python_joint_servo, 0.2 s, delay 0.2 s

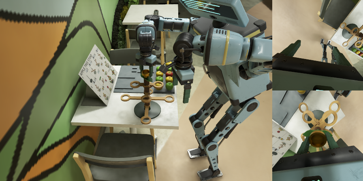R joints 120 18 -87 93 -84 95 -146, 488 -39 1026, 0 0 -100, -66 75 0, 53. L joints 4 132 33 102 129 -88 31, 435 350 1177, 0 0 -100, 0 -100 0, 110. Torso joints 432. Base. Camera 726 1023 1749, -12 -78 -61, -98 20 -5
right.servo_j([2.096, 0.316, -1.514, 1.614, -1.460, 1.656, -2.553])
right.gripper.move(0.053)
left.servo_j([0.064, 2.300, 0.580, 1.788, 2.257, -1.530, 0.545])
left.gripper.move(0.110)
torso.move(0.432)
base.move(0.000, 0.000, 0.000)

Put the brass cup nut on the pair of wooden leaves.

right.servo_j([2.114, 0.318, -1.531, 1.618, -1.448, 1.642, -2.046])
right.gripper.move(0.043)
left.servo_j([0.070, 2.301, 0.582, 1.785, 2.259, -1.535, 0.545])
torso.move(0.431)
